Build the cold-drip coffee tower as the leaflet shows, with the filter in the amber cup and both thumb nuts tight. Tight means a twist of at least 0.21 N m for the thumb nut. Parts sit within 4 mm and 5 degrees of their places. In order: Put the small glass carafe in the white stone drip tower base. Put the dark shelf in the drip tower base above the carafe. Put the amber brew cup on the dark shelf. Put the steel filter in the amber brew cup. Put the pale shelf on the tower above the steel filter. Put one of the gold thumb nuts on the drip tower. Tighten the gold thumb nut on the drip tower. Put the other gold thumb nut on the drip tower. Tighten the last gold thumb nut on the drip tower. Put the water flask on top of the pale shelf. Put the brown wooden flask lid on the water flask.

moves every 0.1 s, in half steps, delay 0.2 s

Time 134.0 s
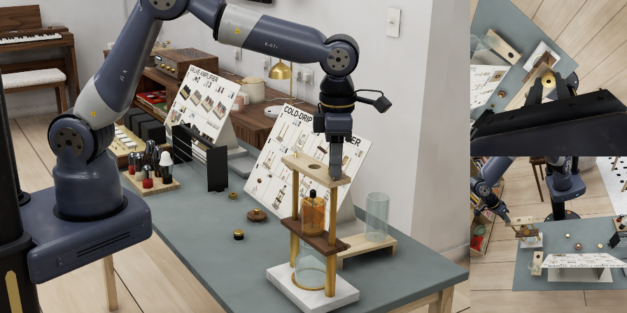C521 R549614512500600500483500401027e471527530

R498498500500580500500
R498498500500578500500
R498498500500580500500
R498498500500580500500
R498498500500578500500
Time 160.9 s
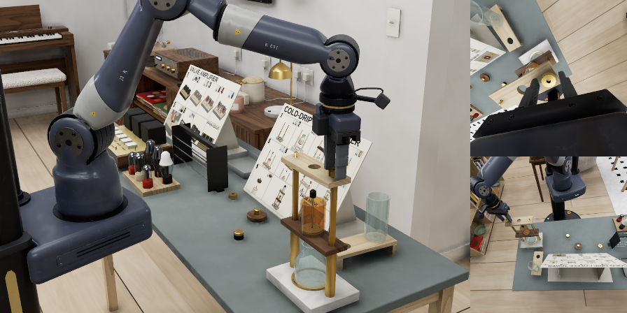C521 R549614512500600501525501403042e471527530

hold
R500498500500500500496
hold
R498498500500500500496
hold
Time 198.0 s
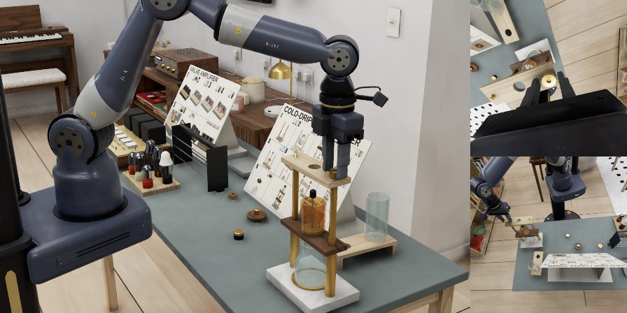C521 R549614512499600498541498409035e471527531

hold
R498500500500500498496
hold
R498498500500500500496
hold
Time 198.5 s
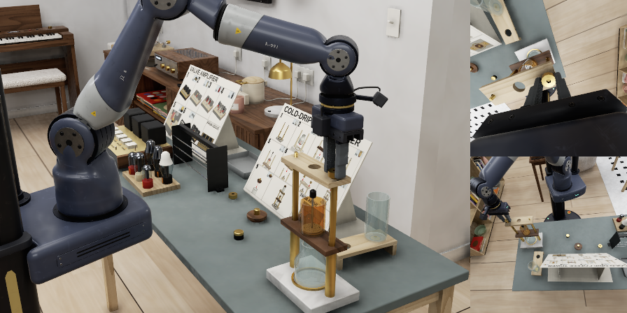C521 R549615512500600498541498409027e471527531

hold
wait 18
R498498500500510500500
R498498500500540500500
R498498502500568498500
R500498502500578498500
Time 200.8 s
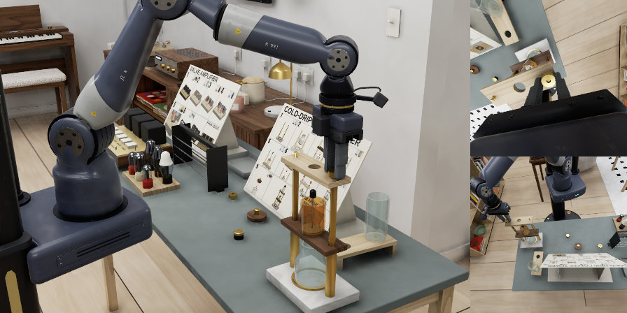C521 R549615512500600498535498406027e471527531

R500498502500580498500
R500498500500580498500
R500498500500580498500
R498498500500580498500
R498498500500580498500
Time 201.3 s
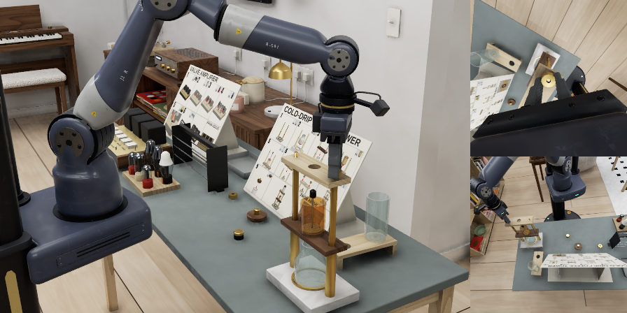C521 R549615512499600498464498407027e471527531

R498498500500580498500
R498498500500580498500
R498498500500578498500
R500498500500580498500
R500498500500580498500
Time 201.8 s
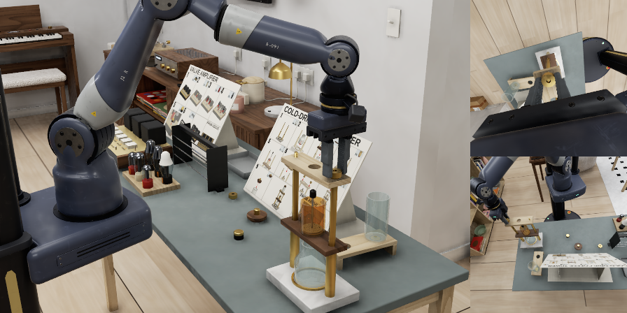C521 R549615512499600499410499456027e471527531

R500498500500580498500
R498498500500580498500
R498498500498580498500
R498498500498580498500
R498498500500578498500
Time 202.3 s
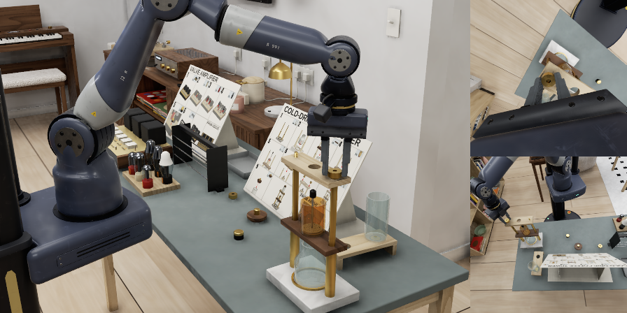C521 R548615512499600499405499530027e472527530

R498498500500580498500
R498498500498580498500
R498498500498570498500
R498498500500540498500
R498498500500512498500
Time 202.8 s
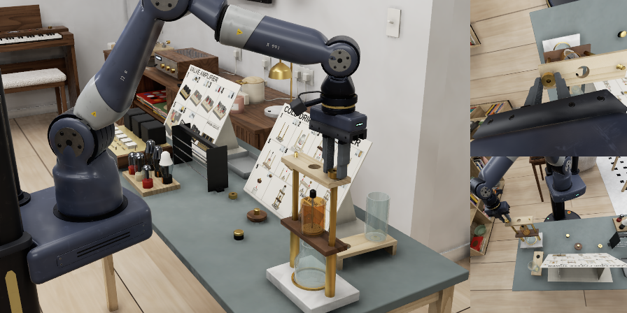C521 R548615512499600499449500586027e472527530

hold
hold
R498498500500500500515
hold
hold
hold
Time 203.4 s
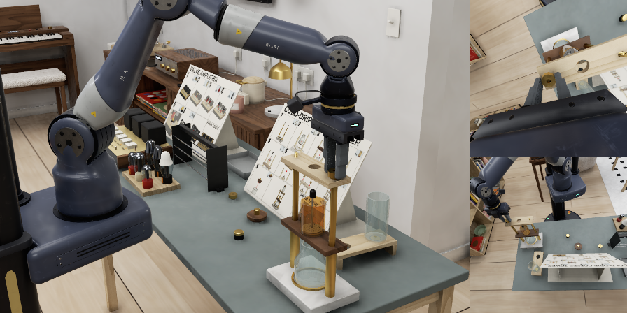C521 R548615512500600500459500591032e471527530

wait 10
R498500500500492500500
R498500500500470500500
R498500500500448500500
R498498500500438500500
R498498500500438500500
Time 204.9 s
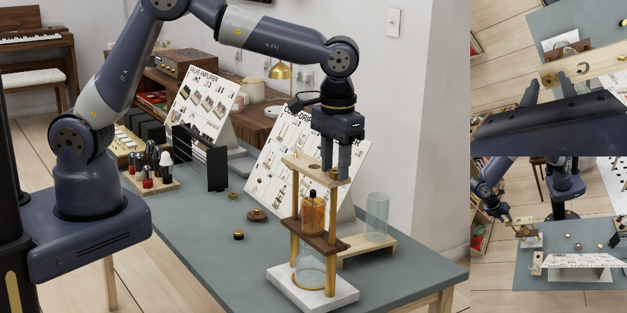C521 R548615512500600500450500587042e471527530

R500498500500438502500
R500498500500438502500
R498500502500438500500
R496500502500438500500
R498498500500438502500
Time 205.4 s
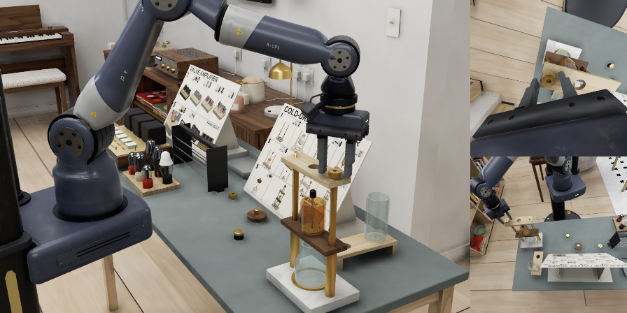C521 R549615512499600499411499545042e472527530

R498498498500438502500
R498500500500438500500
R498498500500438500500
R500498500500438502500
R500498500500438502500
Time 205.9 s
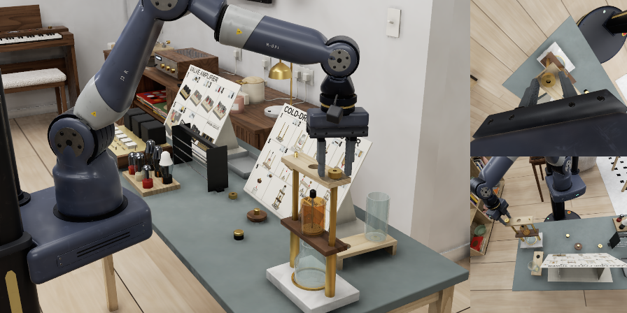C521 R548615512499600499401499489042e471527530

R498500500500438500500
R498500500500438500500
R498498500500440502500
R498498500500440502500
R498500500500440500500
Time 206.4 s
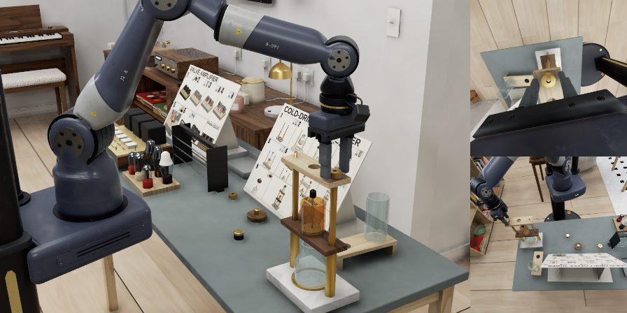C521 R549615512499600498423498436042e471527531

R498500500500436500500
R498498500500438500500
R500498500500438502500
R500498500500438502500
R498500500500438500500
